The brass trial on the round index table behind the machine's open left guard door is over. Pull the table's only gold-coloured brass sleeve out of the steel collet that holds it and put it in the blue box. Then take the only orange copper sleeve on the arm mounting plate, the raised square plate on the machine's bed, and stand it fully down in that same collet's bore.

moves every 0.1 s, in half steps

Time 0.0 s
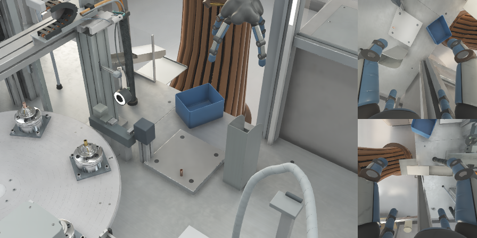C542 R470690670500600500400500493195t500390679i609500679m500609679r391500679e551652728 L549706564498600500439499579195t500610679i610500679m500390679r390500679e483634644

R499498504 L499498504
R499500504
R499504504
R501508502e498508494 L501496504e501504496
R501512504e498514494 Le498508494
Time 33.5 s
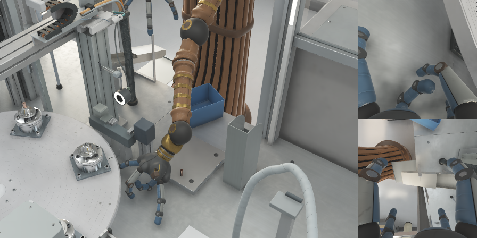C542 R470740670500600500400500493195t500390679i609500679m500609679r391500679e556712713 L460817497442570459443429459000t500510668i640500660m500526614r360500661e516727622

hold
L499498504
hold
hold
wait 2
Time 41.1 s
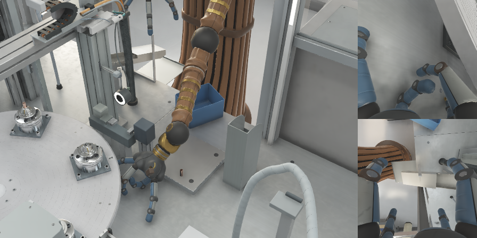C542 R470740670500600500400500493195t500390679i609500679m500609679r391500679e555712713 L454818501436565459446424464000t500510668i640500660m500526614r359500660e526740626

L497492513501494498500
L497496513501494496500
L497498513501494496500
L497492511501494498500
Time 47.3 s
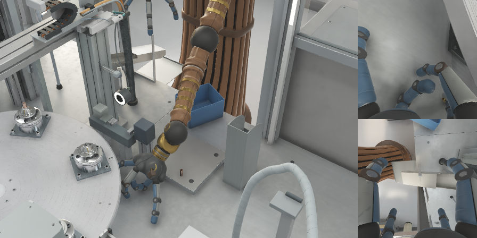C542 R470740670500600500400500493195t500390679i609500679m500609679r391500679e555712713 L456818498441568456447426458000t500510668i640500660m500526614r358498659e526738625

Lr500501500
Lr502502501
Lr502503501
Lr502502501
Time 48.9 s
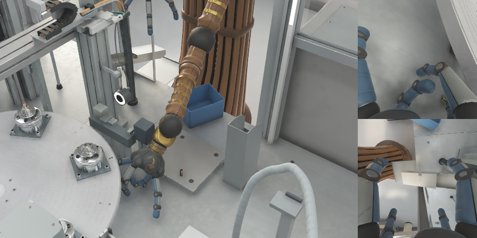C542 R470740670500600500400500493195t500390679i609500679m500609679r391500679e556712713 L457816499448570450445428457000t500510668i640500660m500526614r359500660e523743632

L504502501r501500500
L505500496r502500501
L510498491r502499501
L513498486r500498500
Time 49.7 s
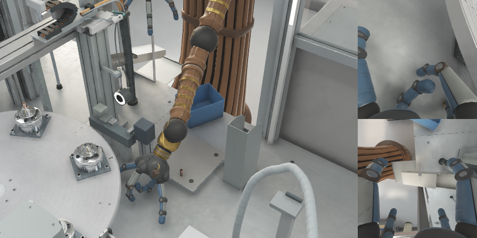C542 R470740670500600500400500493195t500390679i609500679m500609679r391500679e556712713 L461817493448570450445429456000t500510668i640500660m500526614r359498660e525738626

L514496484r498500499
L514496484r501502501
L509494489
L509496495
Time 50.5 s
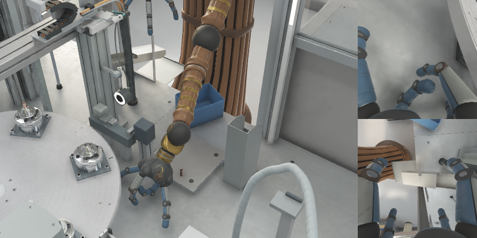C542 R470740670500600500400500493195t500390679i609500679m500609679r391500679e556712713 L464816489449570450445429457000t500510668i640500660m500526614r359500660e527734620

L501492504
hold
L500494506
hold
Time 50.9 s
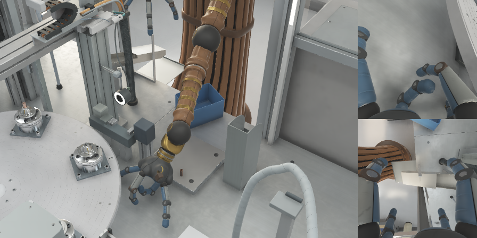C542 R470740670500600500400500493195t500390679i609500679m500609679r391500679e556712713 L464815489449570450445429457000t500510668i640500660m500526614r359500660e527734621

hold
hold
L500496506
L497496511
L495496518
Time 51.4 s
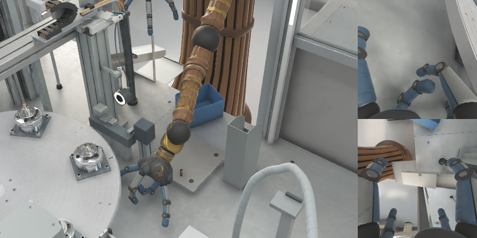C542 R470740670500600500400500493195t500390679i609500679m500609679r391500679e556712713 L464815490449570450445429457000t500510668i640500660m500526614r359500660e526735622

L493496521
L491496521
L492498523
L493498521
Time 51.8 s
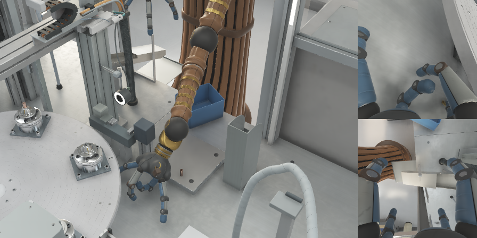C542 R470740670500600500400500493195t500390679i609500679m500609679r391500679e556712713 L462815494449570450445429456000t500510668i640500660m500526614r359500660e525740627

L493496519
L494496516
L497496511
L498496507
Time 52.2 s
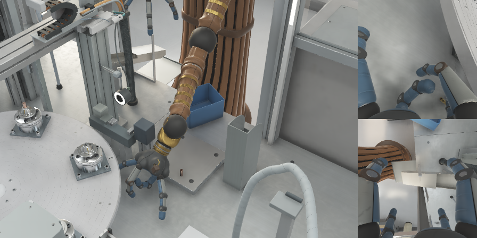C542 R470740670500600500400500493195t500390679i609500679m500609679r391500679e556712713 L461815496449570450445429457000t500510668i640500660m500526614r359500660e524742630

L498498507
hold
hold
hold
L502500501
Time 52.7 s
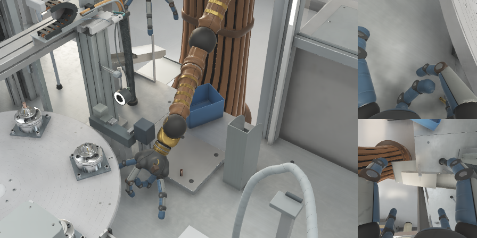C542 R470740670500600500400500493195t500390679i609500679m500609679r391500679e556712713 L461815497449570450445429457000t500510668i640500660m500526614r359500660e524743631

L504502501
L502504501
L501504502
L502502501r501500500
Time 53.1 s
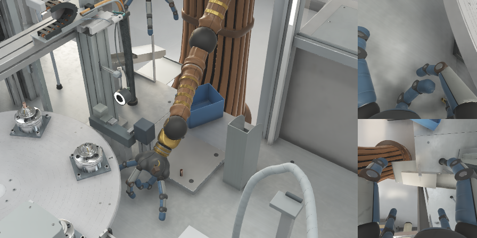C542 R470740670500600500400500493195t500390679i609500679m500609679r391500679e556712713 L461816496449570450445429457000t500510668i640500660m500526614r359500660e524742630

L507500496r501500500
L511498489r502499501
L516496483r502498501
L518496483
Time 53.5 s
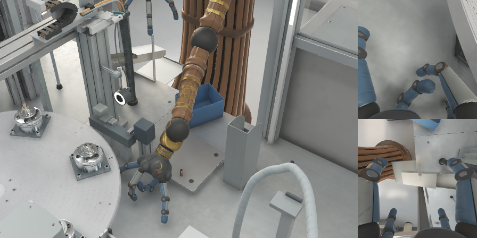C542 R470740670500600500400500493195t500390679i609500679m500609679r391500679e556712713 L463817494448570450445429456000t500510668i640500660m500526614r361500661e526740627

L518496483r500497500
L518496483r499497499
L517496485r498499499
L514496490r499502499
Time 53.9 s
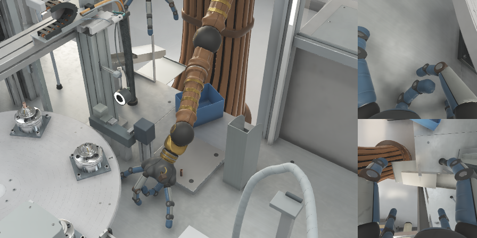C542 R470740670500600500400500493195t500390679i609500679m500609679r391500679e556712713 L467817489448570450445429456000t500510668i640500660m500526614r361498661e528736621

L509494493
L504492499
L501488504
L497488511
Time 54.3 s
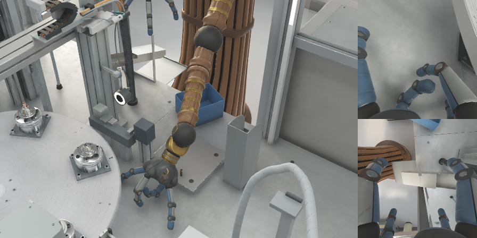C542 R470740670500600500400500493195t500390679i609500679m500609679r391500679e556712713 L468816488449570450445429457000t500510668i640500660m500526614r362500661e529735620

L494486514
L493490512
L494494508
L497496505
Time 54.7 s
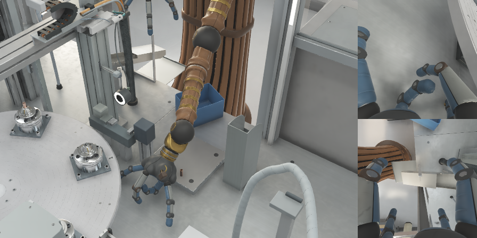C542 R470740670500600500400500493195t500390679i609500679m500609679r391500679e556712713 L467815490449570450445429457000t500510668i640500660m500526614r362500661e527737623

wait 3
L499496504
hold
hold
L501496504
hold
L498496509
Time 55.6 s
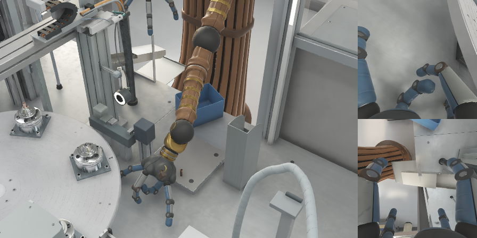C542 R470740670500600500400500493195t500390679i609500679m500609679r391500679e556712713 L467815490449570450445429457000t500510668i640500660m500526614r362500661e527737623

L494496514
L489498520
L486498523
L484498525
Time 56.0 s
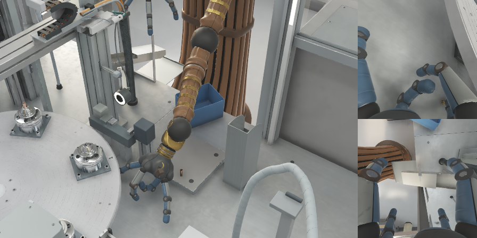C542 R470740670500600500400500493195t500390679i609500679m500609679r391500679e556712713 L464815493449570450445429457000t500510668i640500660m500526614r362500661e526740627

L484498525502500499500
L484500525
L486500523
L486502523501500502500
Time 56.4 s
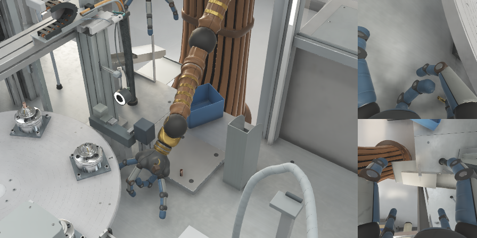C542 R470740670500600500400500493195t500390679i609500679m500609679r391500679e556712713 L461815498449570451445429456000t500510668i640500660m500526614r362500661e524743631

L486504523502500501500
L490506517
L493506510
L499504504
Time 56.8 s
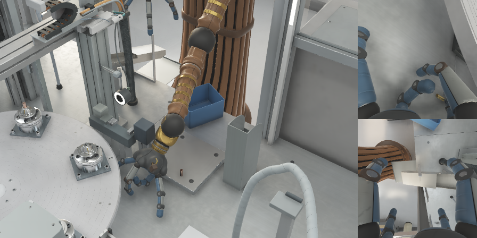C542 R470740670500600500400500493195t500390679i609500679m500609679r391500679e556712713 L459817501448571452445429455000t500510668i640500660m500526614r362500661e523744633

L506498498
L509496493
L510494493
L512496492
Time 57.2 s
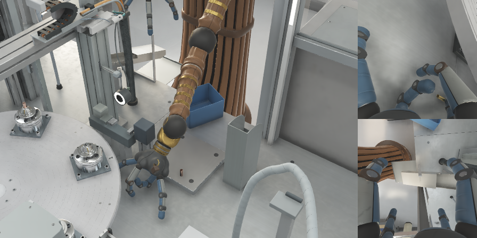C542 R470740670500600500400500493195t500390679i609500679m500609679r391500679e556712713 L461817499448571452445429455000t500510668i640500660m500526614r362500661e524744632

L512498492
L512496490r498500499
L512496492
L510496493r498500499
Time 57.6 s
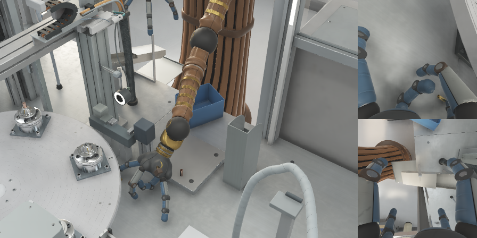C542 R470740670500600500400500493195t500390679i609500679m500609679r391500679e556712713 L463817497448571452445429455000t500510668i640500660m500526614r359500660e525742629

L510496493
L509496493r501500500
L505496496
L504496499
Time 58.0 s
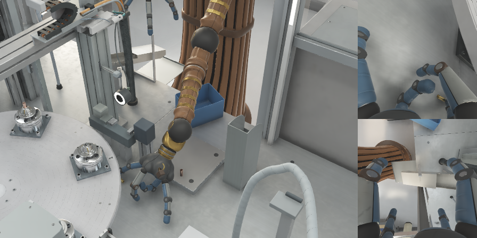C542 R470740670500600500400500493195t500390679i609500679m500609679r391500679e556712713 L465817495448571452445429455000t500510668i640500660m500526614r362500661e526740627

hold
Lr498500499
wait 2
L504496501
L508496498
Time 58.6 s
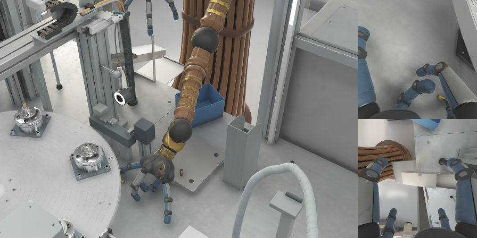C542 R470740670500600500400500493195t500390679i609500679m500609679r391500679e556712713 L466817494448571452445429455000t500510668i640500660m500526614r360500660e526740627

L512496492
L514494490498500499500
L514494490
L514492490497500497500
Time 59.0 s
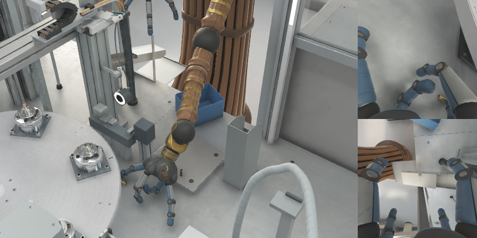C542 R470740670500600500400500493195t500390679i609500679m500609679r391500679e556712713 L468817492449571451445429456000t500510668i640500660m500526614r359500660e528739625

L516492489r501500501
L514494492498500499500
L514494492498500499500r501500500
L514494490
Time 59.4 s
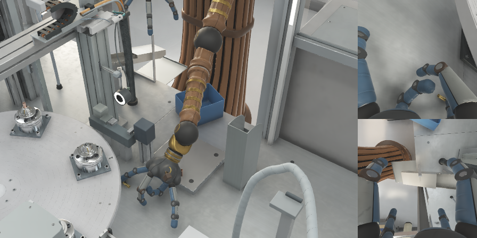C542 R470740670500600500400500493195t500390679i609500679m500609679r391500679e556712713 L472816489450570450444429457000t500510668i640500660m500526614r360500661e529737623

L510494493498498499500
L507494496r499500499
L504496501499500498500
Lr498500499
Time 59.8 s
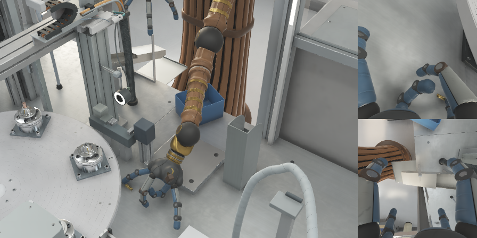C542 R470740670500600500400500493195t500390679i609500679m500609679r391500679e555712713 L473816487451570449444429457000t500510668i640500660m500526614r362500662e530736621

hold
L501496504
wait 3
L499496502
L496496501
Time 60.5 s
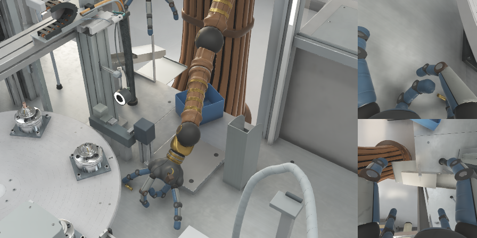C542 R470740670500600500400500493195t500390679i609500679m500609679r391500679e556712713 L473816487451571449443430457000t500510668i640500660m500526614r360500660e530736621

L494494500
L496494499
L502496499
L508494498498500501500
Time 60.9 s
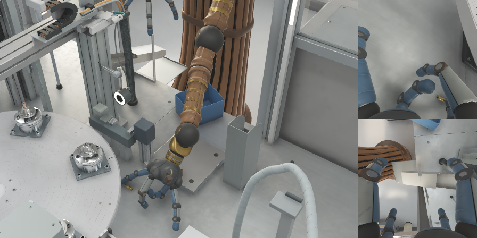C542 R470740670500600500400500493195t500390679i609500679m500609679r391500679e556712713 L473816486451571449443430457000t500510668i640500660m500526614r360500660e530734619

L513492494496498499500
L517492493
L519492493496498499500
L519490493495498497500
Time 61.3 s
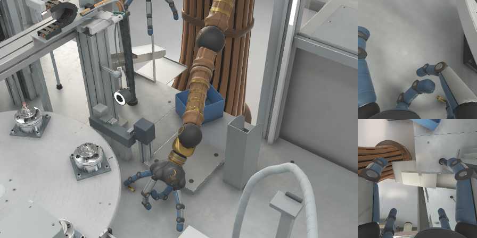C542 R470740670500600500400500493195t500390679i609500679m500609679r391500679e556712713 L476815483452569447444429458000t500510668i640500660m500526614r360500660e531734619

L519490493495498497500
L519490493495496497500r501499500
L519492493495496497500r500499500
L517490493493498498500
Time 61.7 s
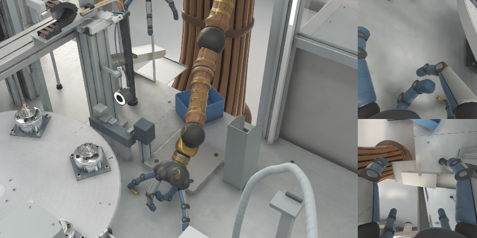C542 R470740670500600500400500493195t500390679i609500679m500609679r391500679e555712713 L480814481454569444443429459000t500510668i640500660m500526614r361500661e532735619

L519490493493498498500
L517492493
L513494494498498499500
L508494498498498499500
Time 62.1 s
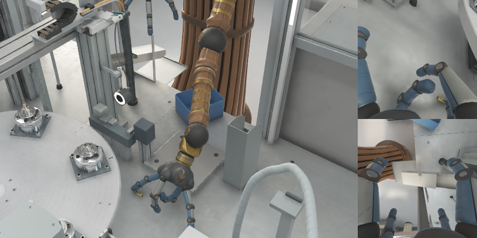C542 R470740670500600500400500493195t500390679i609500679m500609679r391500679e555712713 L484813478456567441443428461000t500510668i640500660m500526614r359500660e533736619

L502496501
L501494502r501500501
hold
L501496504
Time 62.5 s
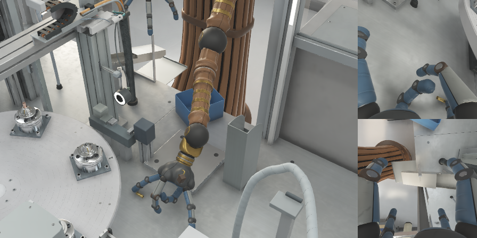C542 R470740670500600500400500493195t500390679i609500679m500609679r391500679e555712713 L484812478456567440443428461000t500510668i640500660m500526614r360500661e533736619

hold
hold
hold
hold
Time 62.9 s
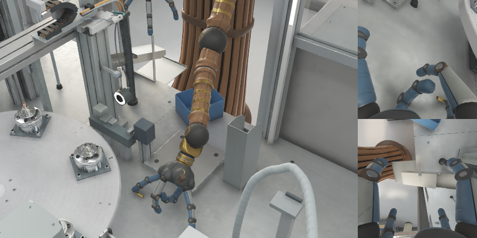C542 R470740670500600500400500493195t500390679i609500679m500609679r391500679e555712713 L484812478456567440443428461000t500510668i640500660m500526614r360500661e533736619

L500486506
L497474511
L496464516
L497458518
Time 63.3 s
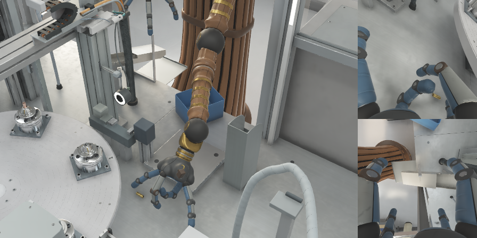C542 R470740670500600500400500493195t500390679i609500679m500609679r391500679e555712713 L484807480456567440443428461000t500510668i640500660m500526614r360500661e531739623

L496462516
L497470511
L498484507
hold
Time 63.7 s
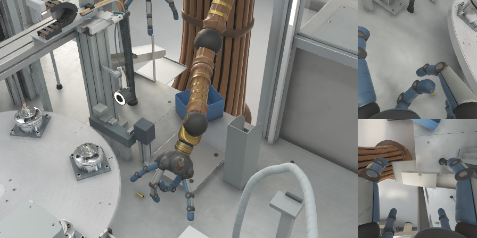C542 R470740670500600500400500493195t500390679i609500679m500609679r391500679e555712713 L483803481456567440443428461000t500510668i640500660m500526614r360500661e529742626

hold
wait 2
L499496502
L498496501
hold
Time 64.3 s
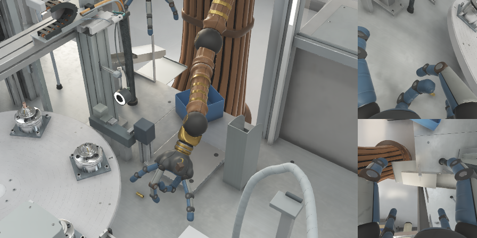C542 R470740670500600500400500493195t500390679i609500679m500609679r391500679e555712713 L483802481456567440443428461000t500510668i640500660m500526614r360500661e529741626

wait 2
Lt500505501i498500501r504500503
Li493500505r507500505
Lt500505501i493500505r507500505
Lt500505501i493500505r507500505
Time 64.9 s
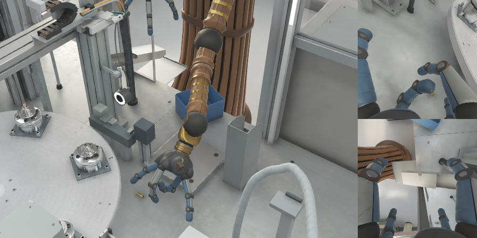C542 R470740670500600500400500493195t500390679i609500679m500609679r391500679e555712713 L483802481456567440443428461000t500515669i635500664m500526614r366500665e529741626

L501496504t500505501i493500505r507500505
Lt500505501i493500505r507500505
Lt500505501i492500505r508500505
Lt500505501i492500504r508500504
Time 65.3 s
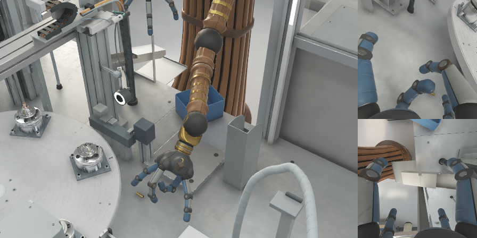C542 R470740670500600500400500493195t500390679i609500679m500609679r391500679e555712713 L483802481456567440443428461000t500521670i627500670m500526614r374500671e529741626

Lt500505501i492500504r508500504
Lt500505501i492500504r508500504
Lt500505501i492500504r508500504
Lt500505500i492500503r508500503
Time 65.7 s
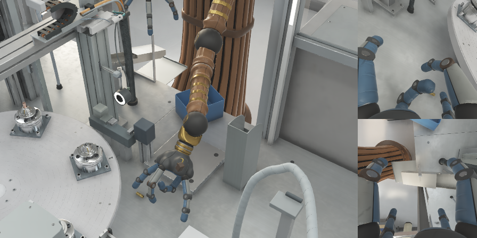C542 R470740670500600500400500493195t500390679i609500679m500609679r391500679e555712713 L483802481456567440443428461000t500528672i617500674m500526614r383500676e529741626

Lt500504500i494500502r506500502
L497496505t500504500i494500502r506500502
L494498510t500504500i494500502r506500502e505500496
L494498514502498499500t500504500i494500502r506500502
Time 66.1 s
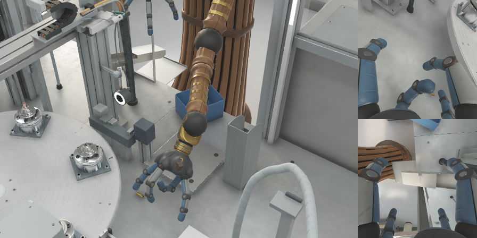C542 R470740670500600500400500493195t500390679i609500679m500609679r391500679e555712713 L482802482456567440443428461000t500533672i610500677m500526614r391500678e530742626

L492498515502498501500t500504500i494500502r506500502
L488498516502498501500t500504500i494500502r506500502
L490500517t500504500i494500502r506500502
L490500517502498501500t500504500i494500502r506500502
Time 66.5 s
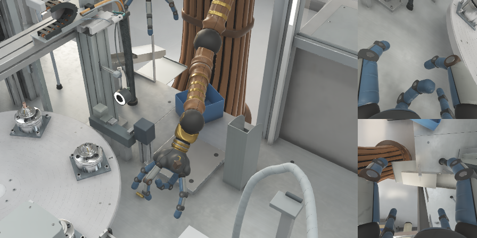C542 R470740670500600500400500493195t500390679i609500679m500609679r391500679e555712713 L481803484457568441444428459000t500538672i603500679m500526614r398500681e529743629

L490500517504498501500t500504500i494500502r506500502
L490500517t500504500i494500502r506500502
L490500515502498501500t500504500i494500502r506500502
L490500515504498501500t500504500i494500502r506500502
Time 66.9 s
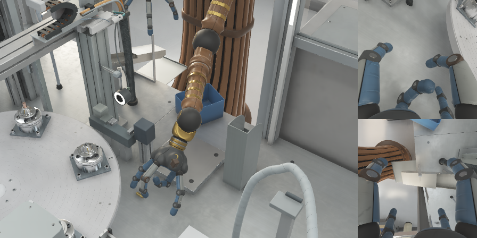C542 R470740670500600500400500493195t500390679i609500679m500609679r391500679e556712713 L479804487457569442445429456000t500543672i596500682m500526614r405500683e528745631

L488500518504498501500t500504499i494500501r506500501
L490502517504496501500t500504500i494500501r506500501
L490502517504496501500t500504500i494500501r506500501
L490500515504498501500t500504500i494500501r506500501
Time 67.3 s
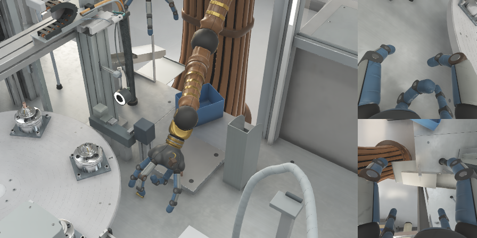C542 R470740670500600500400500493195t500390679i609500679m500609679r391500679e556712713 L476804491458571443447430452003t500548671i589500683m500526614r412500684e526746633

L490502515504498501500t500504500i494500501r506500501
L490502515504496501500t500504500i494500501r506500501
L490502517504496501500t500505501i494500501r506500501e504502499
L490502517504498501500t500510503i494500501r506500501e510502497
